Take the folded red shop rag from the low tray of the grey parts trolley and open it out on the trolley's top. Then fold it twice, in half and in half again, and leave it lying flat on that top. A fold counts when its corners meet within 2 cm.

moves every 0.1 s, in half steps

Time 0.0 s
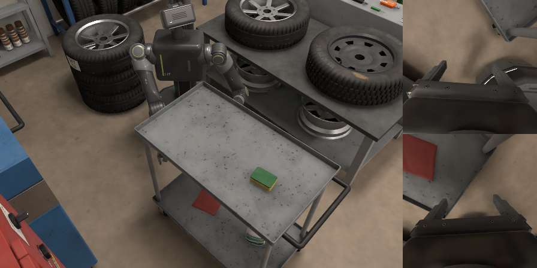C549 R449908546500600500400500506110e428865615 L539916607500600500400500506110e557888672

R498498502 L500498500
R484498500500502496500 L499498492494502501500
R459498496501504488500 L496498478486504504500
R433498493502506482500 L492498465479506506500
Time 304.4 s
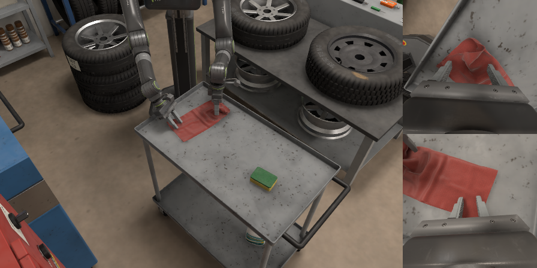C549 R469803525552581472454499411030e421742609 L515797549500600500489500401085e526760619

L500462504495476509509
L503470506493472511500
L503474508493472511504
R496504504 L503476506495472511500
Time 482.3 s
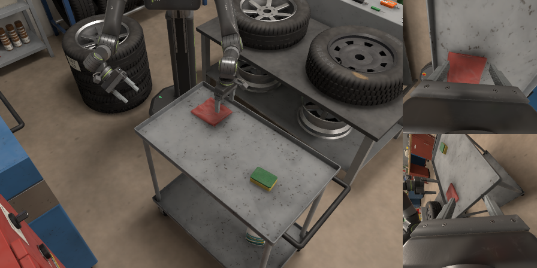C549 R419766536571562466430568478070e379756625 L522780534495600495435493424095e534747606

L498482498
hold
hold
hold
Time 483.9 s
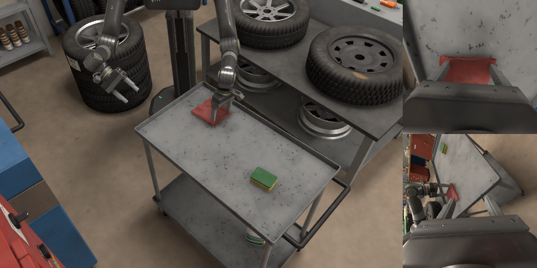C549 R419766536571562466430568478070e379756625 L518800537489599488431484429095e532757616

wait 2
L500504502500498502500
L500510502
L500510504
L500506504
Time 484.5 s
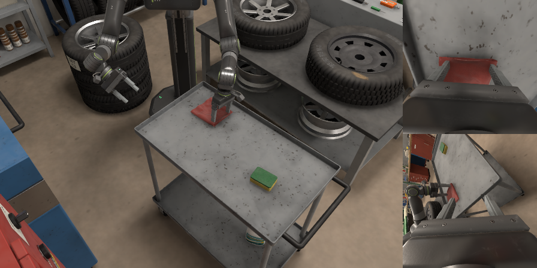C549 R419766536571562466430568478070e379756625 L518801537488599488432483429095e532757616

hold
hold
L500504502
hold
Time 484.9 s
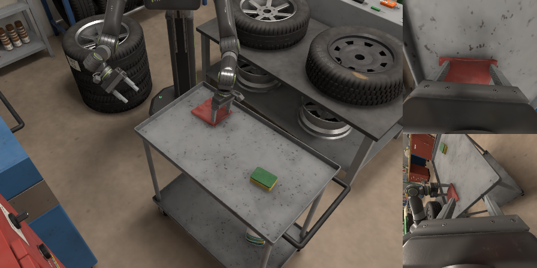C549 R419766536571562466430568478070e379756625 L518802537489599489432484429095e532757616

L500506502502500498500
L498506502504500496500
L498506502506500495497
L500506504506500495500
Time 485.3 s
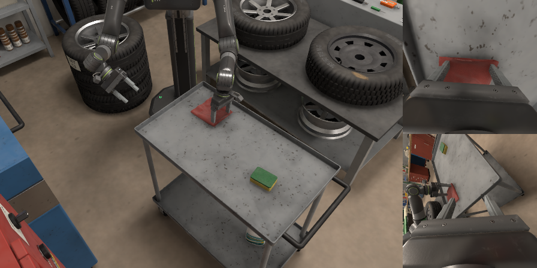C549 R419766536571562466430568478070e379756625 L518802537492599492431489428095e530756614

L500506504506500495500
L498504502506500495496
L498504502504500496500
L500504502504500496503
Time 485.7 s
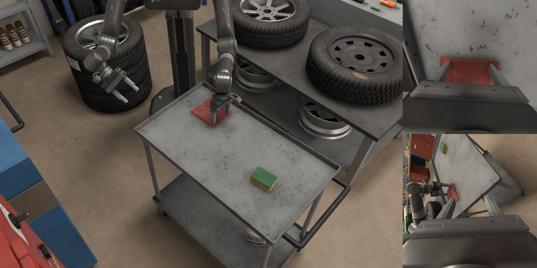C549 R419766536571562466430568478070e379756625 L518803537496600496431495428091e528754612

L500504502504500498500
L500504502504500498500
hold
hold
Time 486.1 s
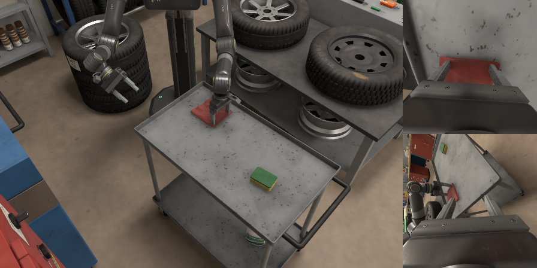C549 R419766536571562466430568478070e379756625 L518804537499600499431498428094e527753610

hold
hold
L500502504
hold
L500504504
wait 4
L500494504
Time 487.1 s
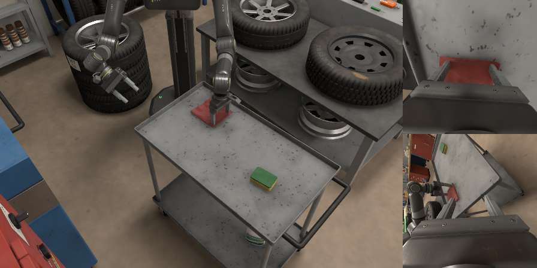C549 R419766536571562466430568478070e379756625 L518803537499600499431498428094e527753610

L500484504
L500468502
L500452502
L506436497498500502500
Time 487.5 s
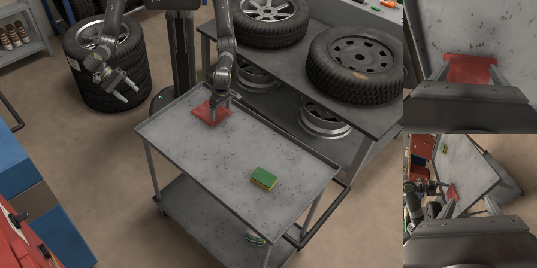C549 R420766536571562466430568478070e379756625 L518797537498600499431498428094e528753610

L511424491496500502500
L514416484496500504500
L516420484497500506500
L511450491
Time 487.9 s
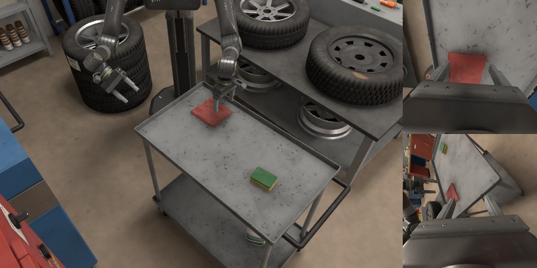C549 R419766536571562466430568478070e379756625 L522779533495600495431493428094e533747605

hold
hold
L500498502498500500500
hold
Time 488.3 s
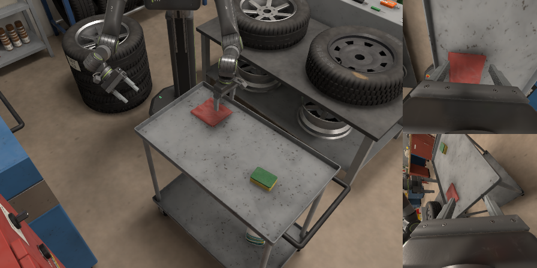C549 R419766536571562466430568478070e379756625 L522778533494600495431493428094e534746605

hold
hold
hold
hold
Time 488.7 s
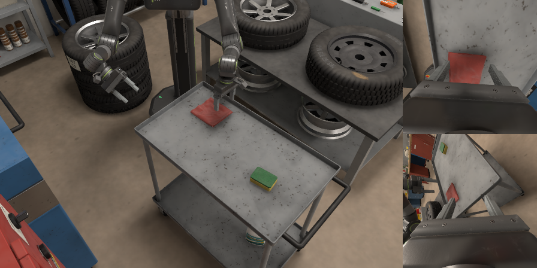C549 R419766536571562466430568478070e379756625 L522778533494600495431492428094e534746605

hold
hold
hold
hold
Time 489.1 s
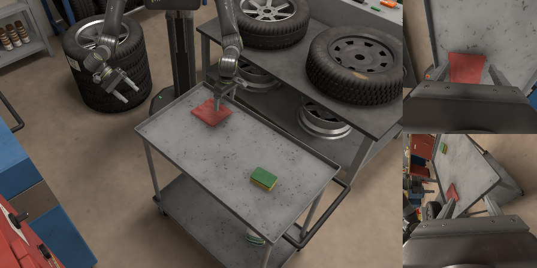C549 R419766536571562466430568478070e379756625 L522778533494600495431492428094e534746605

done
